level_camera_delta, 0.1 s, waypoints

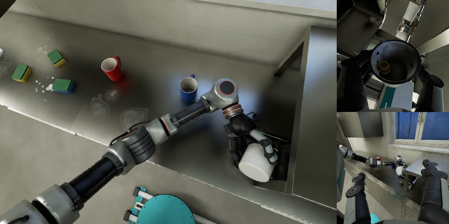R 241 296 -343, -31 8 95, 95 -5 31, 126, tips 0 -75 145, 23 74 147, 0 74 147, -23 74 147. L 207 531 34, 35 14 -93, 36 -93 0, 74, tips 0 49 145, 23 -39 146, 0 -42 147, -23 -41 146. Camera 712, -11 93 35, 99 11 0

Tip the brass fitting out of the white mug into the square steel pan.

R500500500 L503496504490498508485t500478498i500511499m500516498r500514498
